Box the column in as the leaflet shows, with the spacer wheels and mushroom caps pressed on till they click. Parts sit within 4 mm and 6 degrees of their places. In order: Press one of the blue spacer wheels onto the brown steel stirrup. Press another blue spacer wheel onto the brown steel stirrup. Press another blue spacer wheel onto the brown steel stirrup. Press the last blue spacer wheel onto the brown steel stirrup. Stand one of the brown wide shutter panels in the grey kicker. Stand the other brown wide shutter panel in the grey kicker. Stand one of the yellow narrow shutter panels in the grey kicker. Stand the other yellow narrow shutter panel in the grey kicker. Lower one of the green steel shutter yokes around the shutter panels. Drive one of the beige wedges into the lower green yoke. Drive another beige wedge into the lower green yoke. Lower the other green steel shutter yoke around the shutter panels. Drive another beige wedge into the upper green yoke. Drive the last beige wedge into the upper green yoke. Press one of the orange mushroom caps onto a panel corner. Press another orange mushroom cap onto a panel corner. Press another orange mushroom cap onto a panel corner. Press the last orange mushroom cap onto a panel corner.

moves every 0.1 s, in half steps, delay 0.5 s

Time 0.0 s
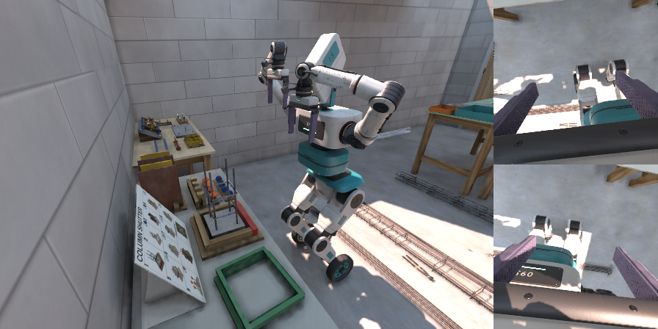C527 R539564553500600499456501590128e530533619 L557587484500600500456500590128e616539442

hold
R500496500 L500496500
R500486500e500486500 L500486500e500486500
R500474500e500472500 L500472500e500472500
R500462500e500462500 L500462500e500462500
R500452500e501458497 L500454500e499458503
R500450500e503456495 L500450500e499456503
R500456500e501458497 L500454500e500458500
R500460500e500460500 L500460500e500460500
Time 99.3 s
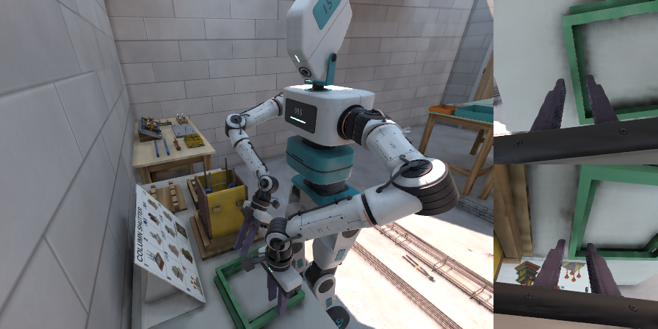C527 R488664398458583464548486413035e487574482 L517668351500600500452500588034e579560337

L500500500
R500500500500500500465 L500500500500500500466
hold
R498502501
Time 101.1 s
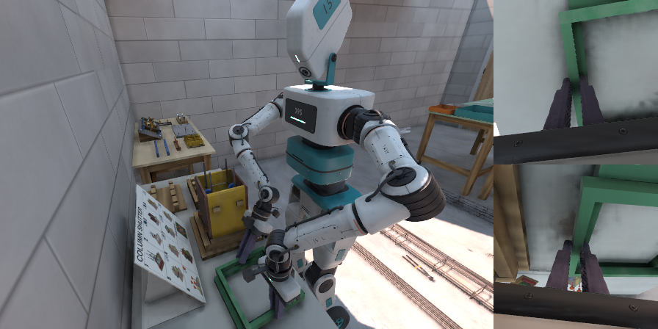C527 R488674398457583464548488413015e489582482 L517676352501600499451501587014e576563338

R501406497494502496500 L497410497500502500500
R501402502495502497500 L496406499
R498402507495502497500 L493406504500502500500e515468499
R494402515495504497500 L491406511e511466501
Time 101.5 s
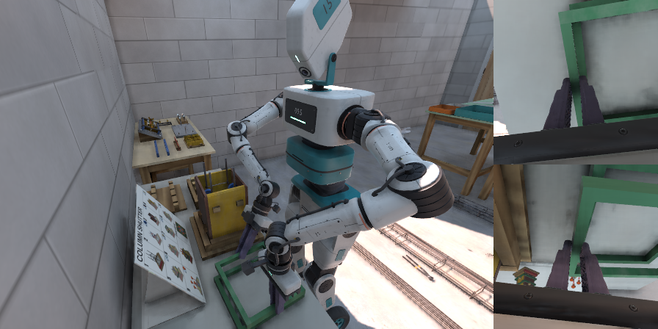C527 R488665399457583465548488413015e486575483 L517667351500600500452500588014e580559337

R490402520 L489406516500502500500
R487404525495504497500 L485406524
R485402530 L480406530498502501500
R481406538496504499500 L480410534498502501500
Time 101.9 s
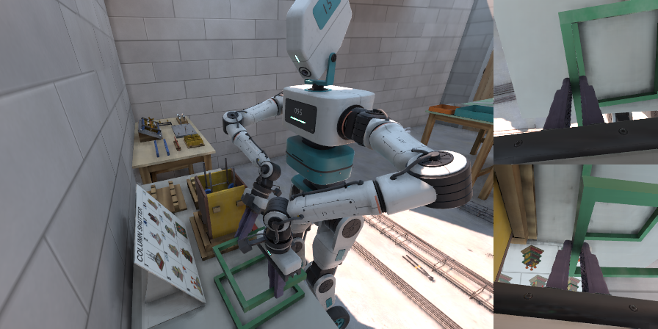C527 R489645399457583466546488412015e482563485 L516647352500600500454500589014e585553336

R478408541e483446552 L478412535500502500500e473462509
R478410543495504497500e486448555 L478414537500502500500
R480412547 L479414538499504498500
R475420552497504499500 L478420547
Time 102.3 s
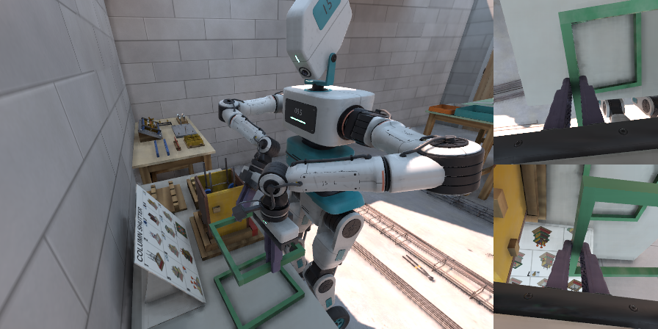C527 R486624404456583466544487411016e478551492 L513626356500600500456500590014e584547337

R471430560497504499500 L474430557498502501500
R465448573 L468448569498504501500
R460464585497504499500 L460466578e438464531
R458480592497504499500 L458484585e434468536
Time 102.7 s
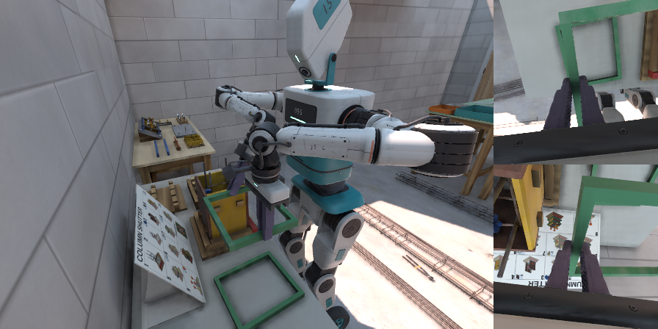C527 R482604413456583467542487410016e476540503 L508606365500600501457499590014e578539339

R458492592 L458494585e433476539
R458498592 L458500585e432482543
R458500592 L458504585500502500500e433486547
R457498592499504498500 L456504584e433490552
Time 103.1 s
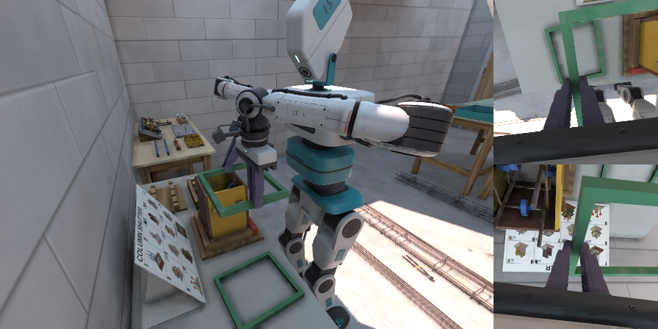C527 R477590428455583467541487410016e474535521 L502592379500600500458500591014e566531345

R456496590 L456502584e435490557
R458500592 L457506581e438494560
R462512588 L460514576498502501500e444500560
R471540564 L471544554e457514542
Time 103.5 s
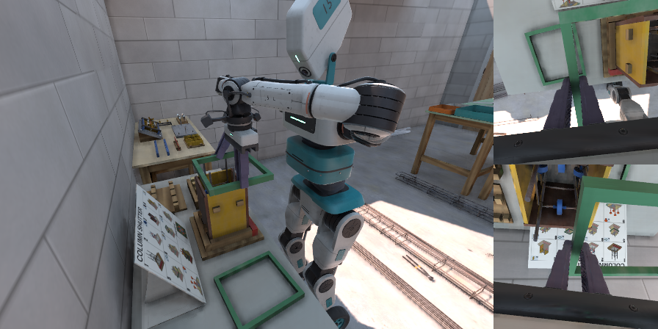C527 R468589447455583467541486410016e475538544 L493591398501600500459500591014e551526355

R482570535 L484574528e473528515
R491582511 L494588506
R497580503 L499584496
R499564503 L501568497
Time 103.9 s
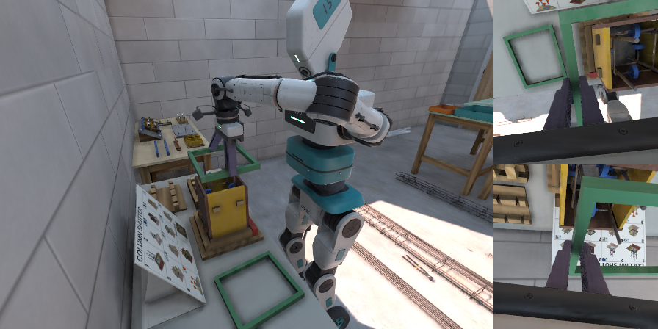C527 R459589467454583468540487409016e483543566 L483591417501600501460500592014e537525368

R499546504 L502548499
R501524504 L502526499
L501510497
hold
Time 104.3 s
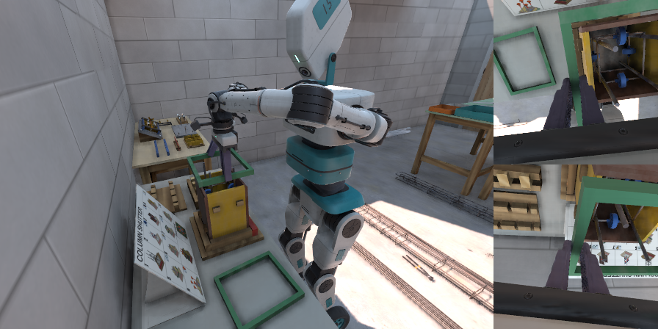C527 R456604473454583468539487409016e485551570 L480607424501600501461499592014e533532370

R500500500
hold
R501506502 L499506498496500501500
R503510501495500497500 L499508498
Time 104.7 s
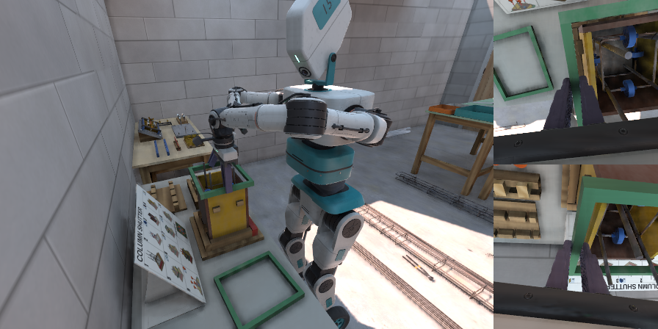C527 R456612474454583468539487409016e485554571 L480615424501600501461499592014e531535370

R504512501 L500510500
R504512501495500497500 L502512499
R504518499 L504518499
R504524499 L504526499499498503500
R502530499 L502534499503500503500e503512491
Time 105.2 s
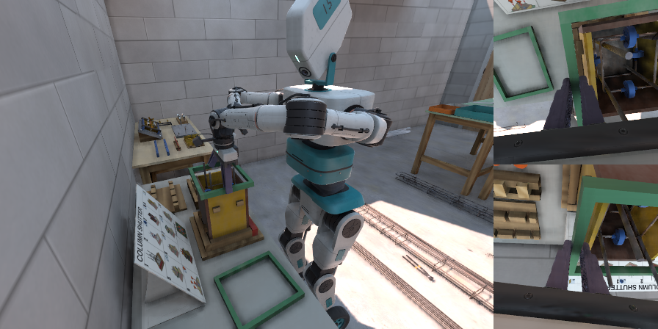C527 R456613474454583468539487409016e485555571 L480616424500600500461500592014e531536371

R502538499 L501540497508500506500e509514482
R501548502492500494500 L500548500515500508500
R501556502485500492500e518520522 L500554500520500510500e513522475
R501558502480502490500 L501554502517500507500e517538469
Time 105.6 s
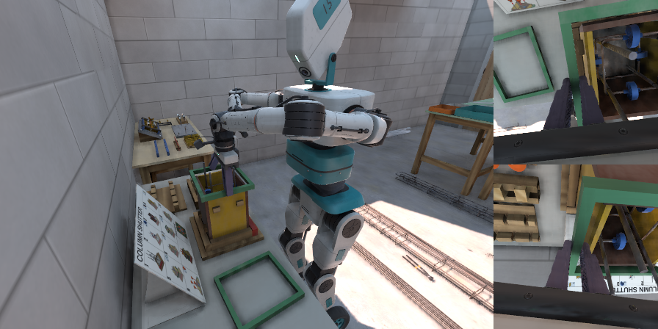C527 R456617474453582467539486409016e485557571 L480619424500600499460501592014e531537370

R501556502475502489500 L499552503510500505500
R499556503475500487500 L498554501510500505500
R501556502475500487500 L500554500515500508500
R503556501480502490500 L501552502520500510500
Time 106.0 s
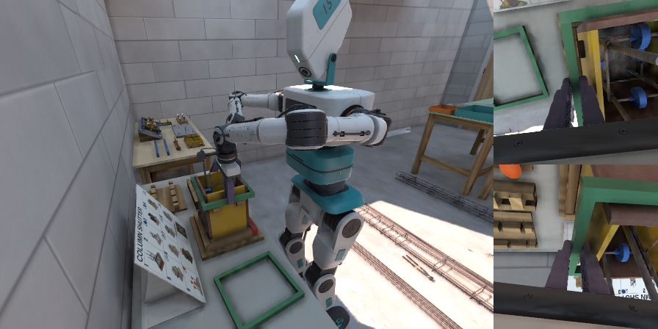C527 R456628473455582464539481410017e487561573 L481630424496600508460492591015e532541367

R505552503485502494500 L501552502523500511500
R503554503 L499548504523500511500
R503550503 L499542504520500508500
R501536502 L497530505
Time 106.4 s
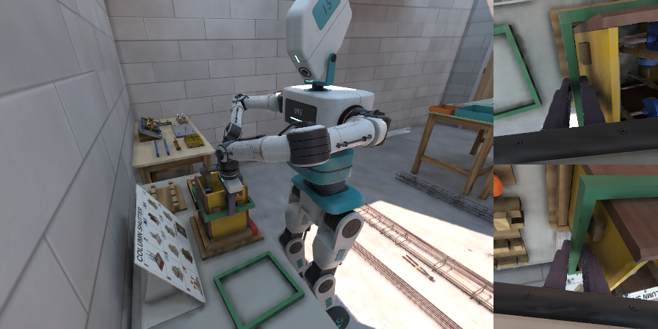C527 R456640474462578450537463415019e492566579 L480643424493599515461484591016e534551363

R501524502 L499518503e502512499
R500520500 L499514503505500503500e502508499
R500516500 L498512501e505508496
R502512499
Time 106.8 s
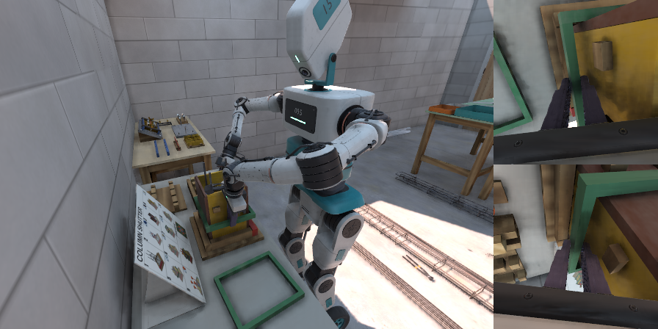C527 R456651474463575446536458417018e493571579 L481654424488595528462470587018e539561357

hold
hold
R502512499492500494509 L499504503508500504509
R502510499489500491500 L499504503513500506500
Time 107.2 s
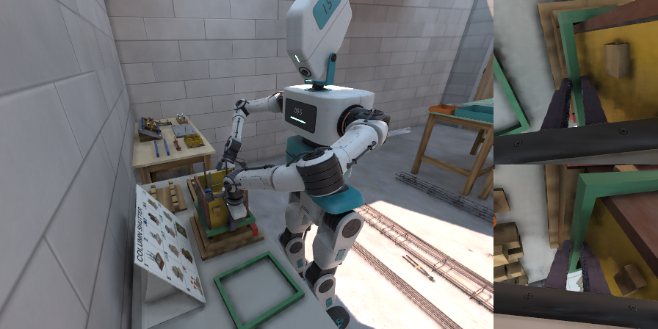C527 R456655474462575446536458417018e493572578 L480658425487595529462468587018e539563358

R502510499491500492509 L499504503510500505509
R502510499496500495509 L499504503505500503509
R504510499499500498509 L499504503503500501509
R503510497502500499509 L499504503502500499509
R503508497501500497509
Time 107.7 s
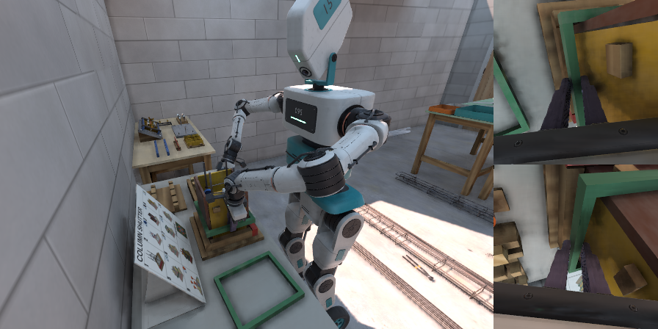C527 R456655474463574443536455418018e494572579 L480658425486594532463465586018e541564356

R504508499499500498509 L499504503500500500509
R504506499500500500509
hold
R504506499501500497509
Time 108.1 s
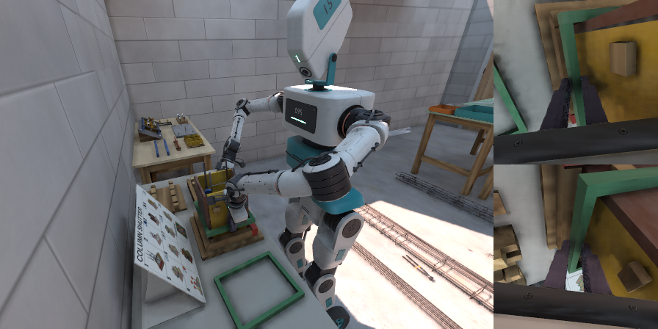C527 R456655474464573441535452419020e494572579 L480658425484593535463462585019e542565355

hold
hold
R503498501504500501500 L500492500496502499500
R501490504509500503500 L501482497491502497500
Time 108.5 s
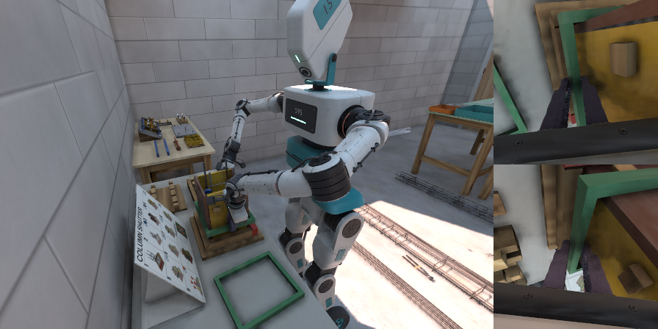C527 R456656474464573442535453419021e494573579 L480658425485593534463462585019e542564355

R499480509 L504476492
R497480511502498499512 L506478487497500499514
R494478513 L506476485
R493476511500500500500 L504474488
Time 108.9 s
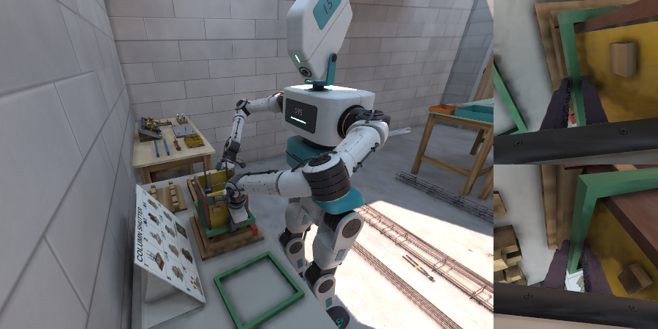C527 R456656474464573442535453419021e494572579 L480658425485593534463463585019e541564356

R495474510 L503474491
R496478508 L504476492
R499488504 L503486497
L500496500
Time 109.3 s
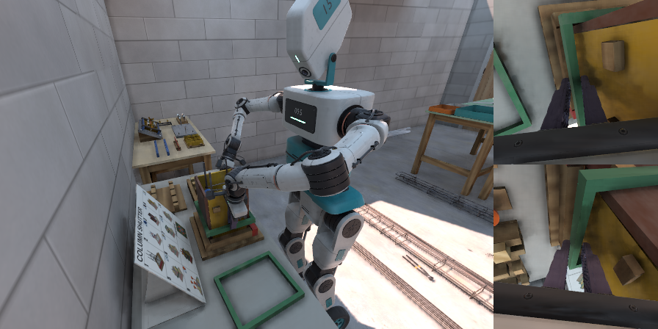C527 R455652476463575445536457417020e495569580 L481653423486594530463467587018e542560355

hold
hold
hold
hold
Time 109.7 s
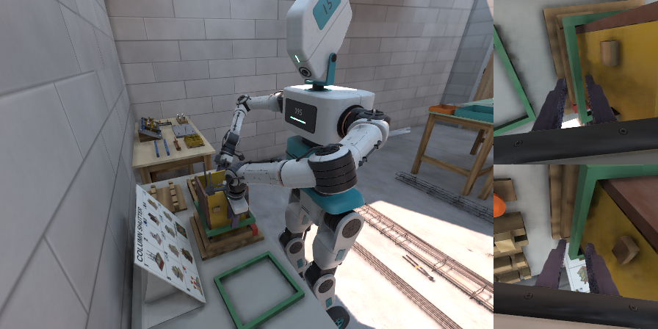C527 R455647478463575445536457417032e496567582 L482647421486594530463467587032e544558353

R494488508501508497500 L504480492498506501500
R489476516505520496512 L510460484497514503500
R483480525508538491500 L513452475492526507500e517470488
R480492528510554486500 L517452467488540508500e521464487
R477500533511562484500e464502461 L514454460487546511500
R478502535511564482500 L513454458487548513500
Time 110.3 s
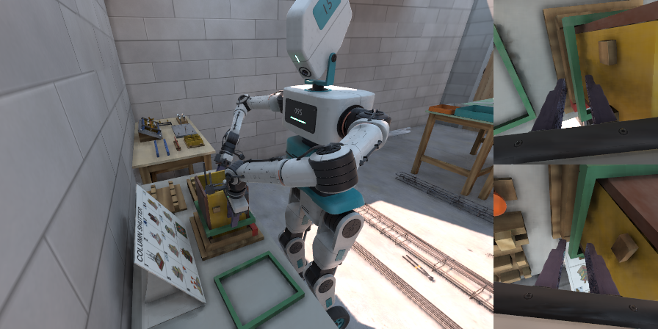C527 R454646478463575446535457417032e497566583 L482647421487594530464467587032e544557353

R481502533508566480500 L517452456488548514500
R483502531504566480500 L522454459490546514500
R482500529502564480500 L522460457492546515500
R483500526499564479500 L522472453492546515528
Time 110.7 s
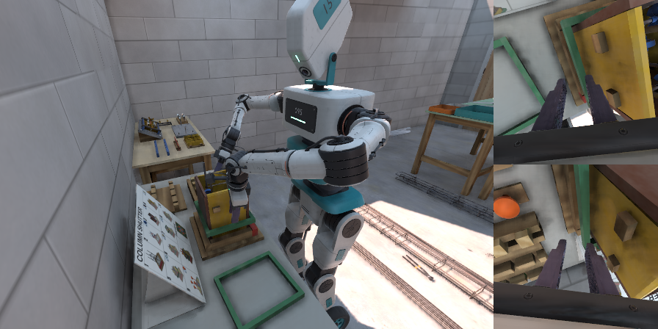C527 R451643484455582464502461408044e492566578 L485636414488596526487472595032e549550349

R485500526496566480500 L526484451495548516500
R486502528494566481500 L530496450495548516500
R488502527492564482500 L534506451497546518500
R487500525488564483500 L534510451499546517500
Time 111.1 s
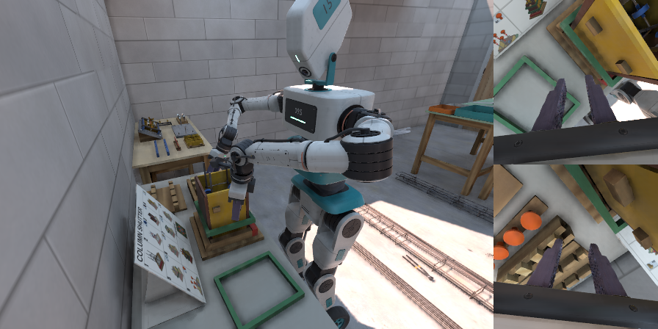C527 R446643492457590490452468418044e485567570 L489625405485596524525481595032e560547344

R489500523485564486500e501496504 L534510451501548516500e567514486
R487500523486564488500 L533506453503546516500e565508491
R485498524484564490500 L530506463504536513500
R484498522480564492500 L521504474503526510500
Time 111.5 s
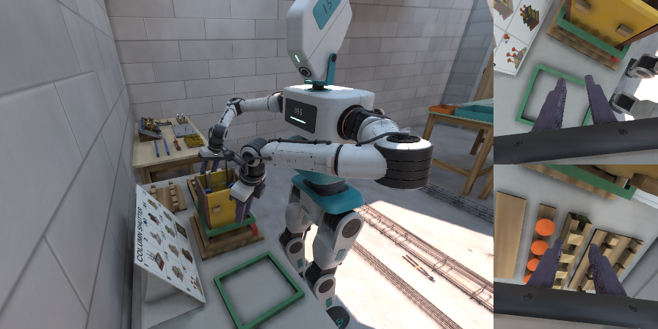C527 R443643498470595505414476454044e483568566 L495623394481595526559490580045e574550338

R481498519479564494500 L511502488500514506500
R481502519480564498500 L503502497
R481504519481564500500e519498525
R480504517480564502500e519494525
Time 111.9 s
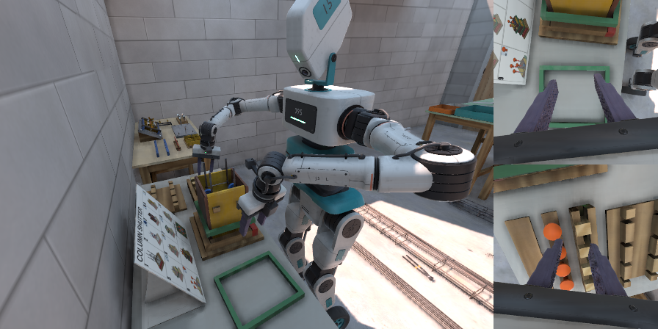C527 R441643503484599506401484504044e484568567 L502625383480592535583498555060e588553336

R480510515479564507500
R478516518482562508500
R473530521485550507500
R473544521489536506500
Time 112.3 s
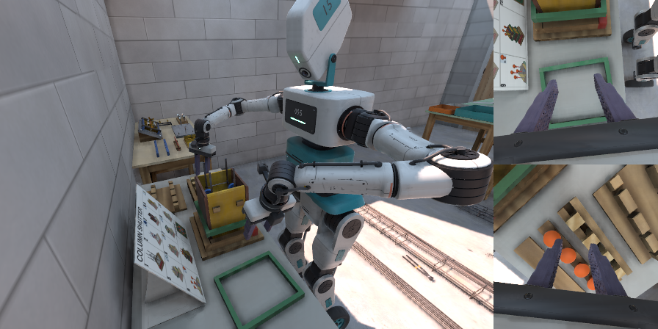C527 R437643508488599497415491553044e487569572 L504625381479590537588501547060e590553336

R482554514495520504500
R490552509
R497532503
hold
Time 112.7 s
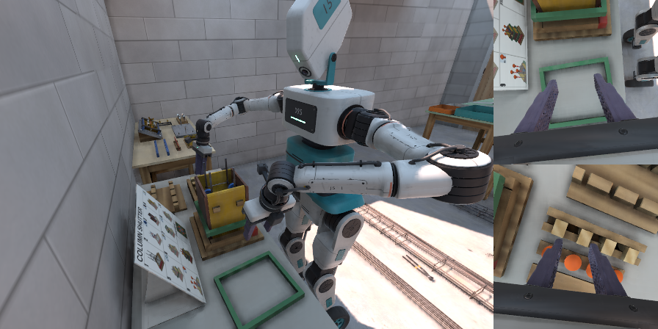C527 R433646511480597490449498586044e491569577 L504625381479591537588501547060e590553336

hold
hold
R499522498
R497546497500498500500
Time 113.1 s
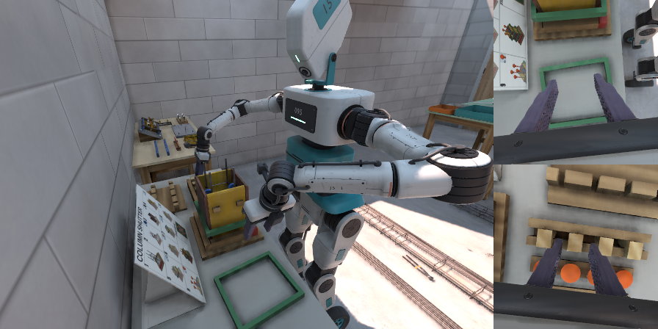C527 R429657515477597490461500592044e492573576 L504625381479591537588501547060e590553336

R497548499 L500500500
R500536500501498502460
R502522499501500502460
R500508500500500500460
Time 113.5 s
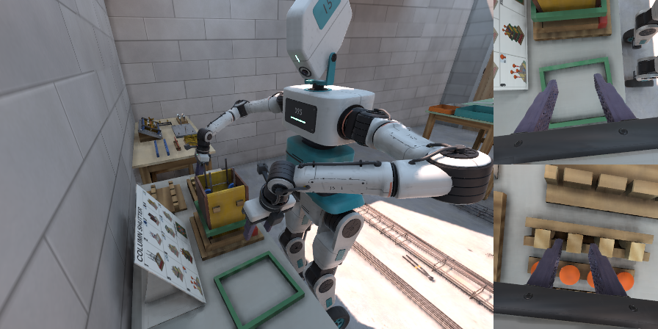C527 R429659514476597489461500592044e492574576 L504625381479591537588501547060e590553336

R500502500
R500500500500500500473
hold
hold
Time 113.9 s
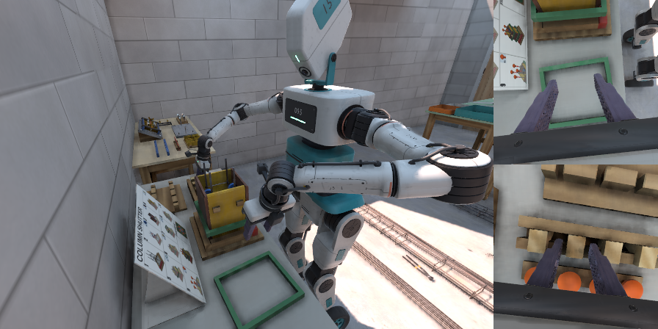C527 R429668514476597490460500592044e491577574 L504625381479591537588501547060e590553336

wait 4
R501480497
R501456497e498478507
R501432497
R503416495500496500500
R512416486500472500500
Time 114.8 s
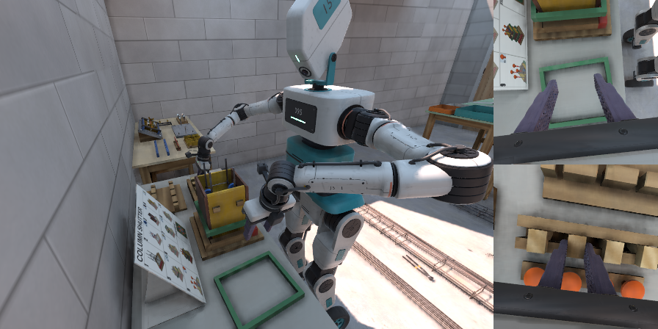C527 R429668514476597490460500592027e491577574 L504625381479591537588501547060e590553336

R524424477499446498500
R530436469499434498500
R536448461499432498500
R539466453500432500500
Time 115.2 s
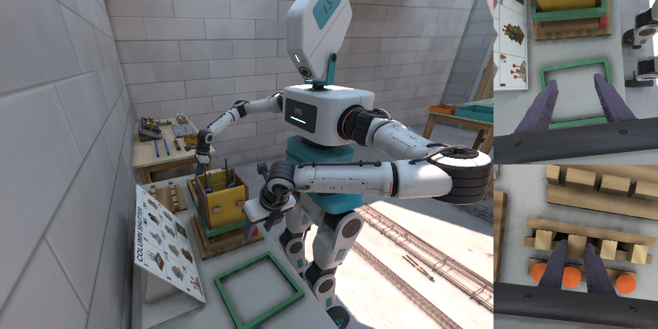C527 R429654513476596489459500591027e492571576 L504625381479591537588501547060e590553336

R544482448500432500500
R545490445500434500500e480496477
R548494446500434500500
R548494448500432500500
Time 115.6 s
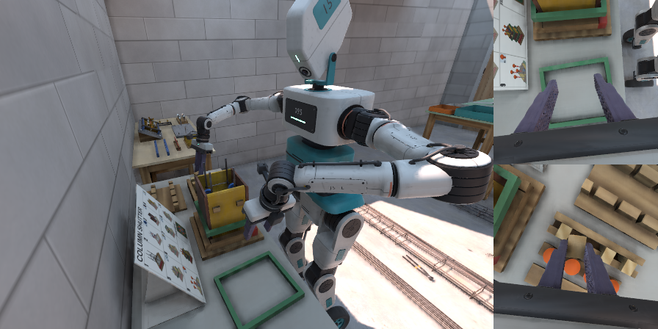C527 R435639507484597479422500563027e493567579 L504625381479591537588501547060e590553336

R546492449499434498500
R543490446500436500500
R541492445500442500500
R536498448500464500500
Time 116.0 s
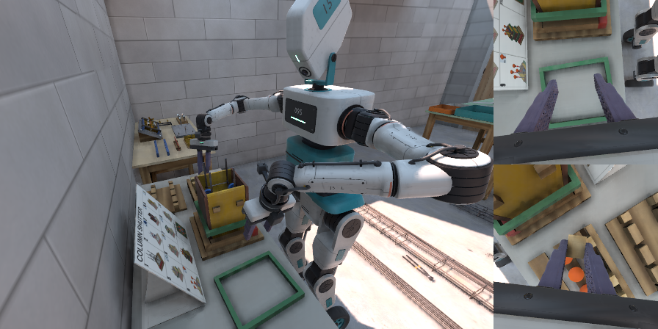C527 R445636495496597474401500516027e489567574 L504625381479591537588501547060e590553336

R526504458500484500500
R513504477
hold
R502500499
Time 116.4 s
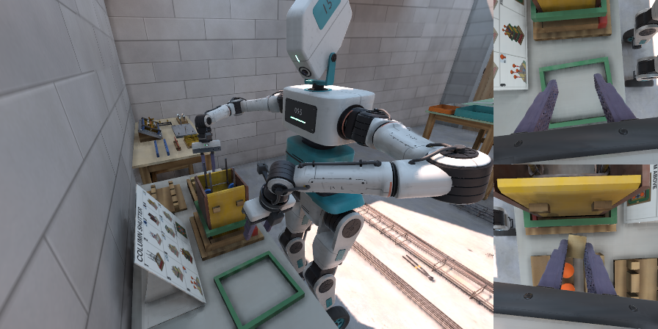C527 R455635483509597476405500467027e483569566 L504625381479591537588501547060e590553336

hold
R500502500
R499514496497500499500
R498528494
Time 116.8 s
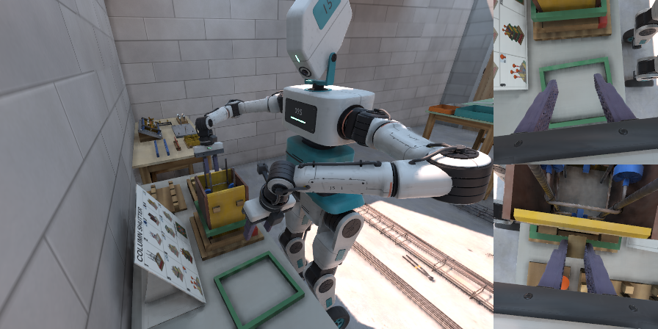C527 R458635477510597477408500461027e481570561 L504625381479591537588501547060e590553336

R500536494498500501500
R503538495498500501500
R501534497
R502530499
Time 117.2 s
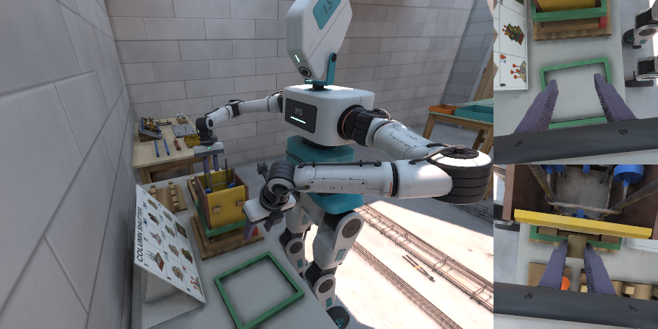C527 R458636476511596476408500461027e481570561 L504625381479591537588501547060e590553336

R502528499e499502498
R502526499
R500520500
R500518500
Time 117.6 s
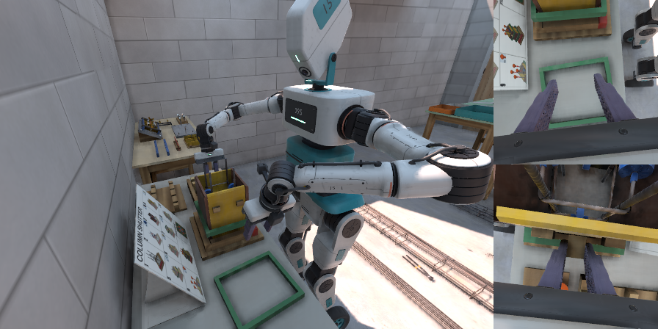C527 R458644475511596475408500461027e481574561 L504625381479591537588501547060e590553336

R500516500
R500516500
hold
hold
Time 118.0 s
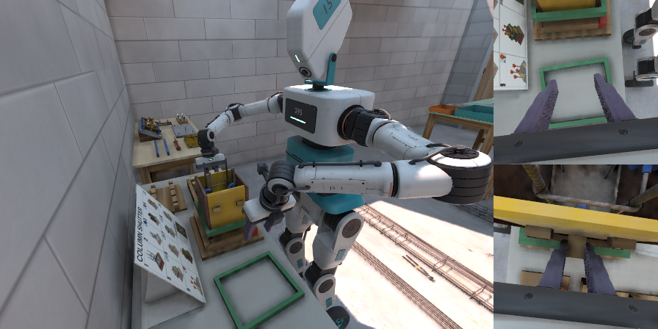C527 R459650475511596474408500461027e481575560 L504625381479591537588501547060e590553336

hold
R500502500500500500514
R498502501500500500511
hold
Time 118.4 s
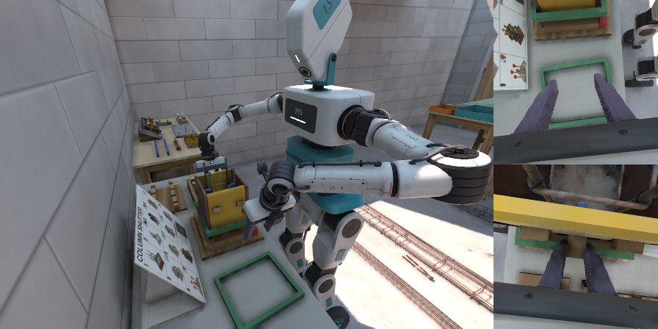C527 R459653475511596475408500461027e481576560 L504625381479591537588501547060e590553336

hold
hold
R502498499
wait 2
R497500499
hold
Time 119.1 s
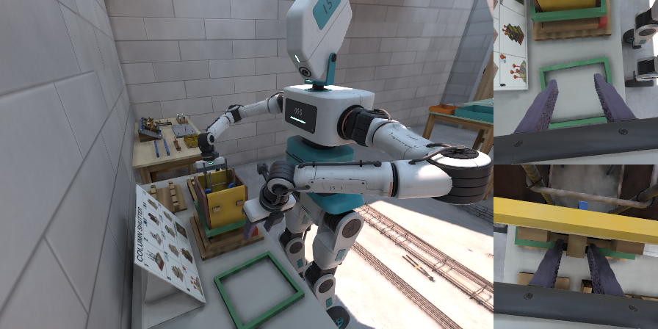C527 R458653475511596475408500461038e481576560 L504625381479591537588501547060e590553336

hold
hold
R500474506
R496450512500504500506
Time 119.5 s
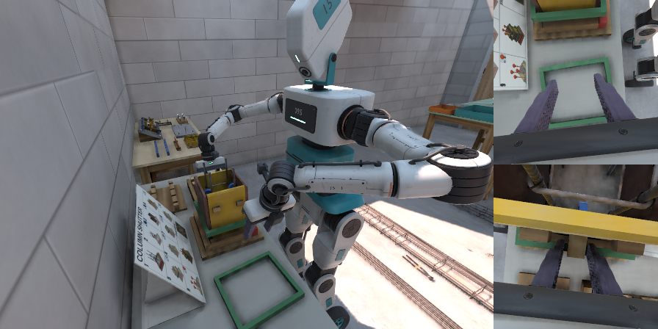C527 R459653475511596475408500461038e481576560 L504625381479591537588501547060e590553336

R483450520500522500500
R473468528500540500500
R468484530500554500500
R469494529502562499500
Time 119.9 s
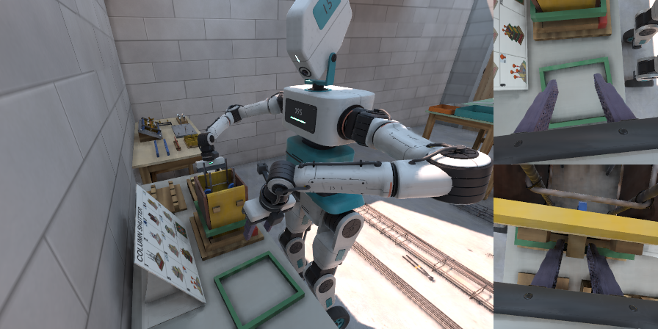C527 R458651475511596475408500461038e482575560 L504625381479591537588501547060e590553336

R469500529502566499500
R468500530500566500500
R468500531500564500500e510490518
R468498531500566500500
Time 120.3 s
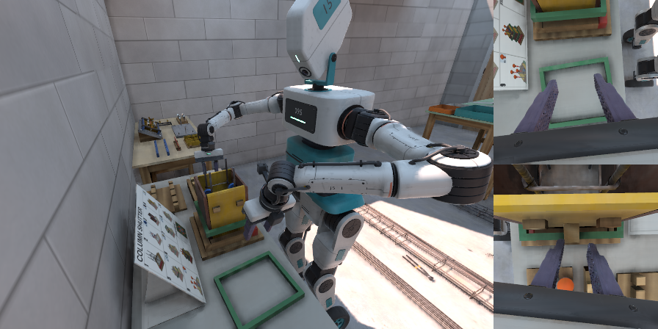C527 R453643481503596473401500488044e484572566 L504625381479591537588501547060e590553336

R468502530500566500500
R469508529501564497500
R472514530501566497500
R474518530500564500500
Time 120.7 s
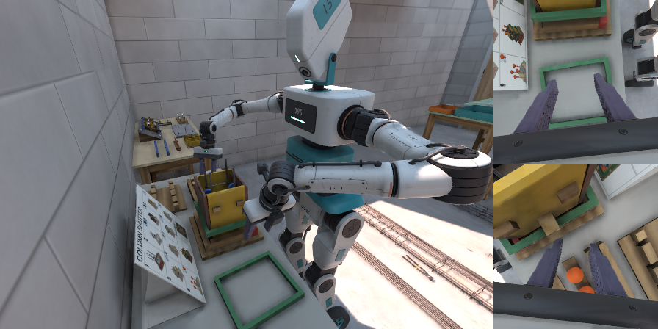C527 R447643488490596475407500537044e487571571 L504625381479591537588501547060e590553336

R475534531500550500500
R475550531500532500500
R482556521500516500500
R492550507
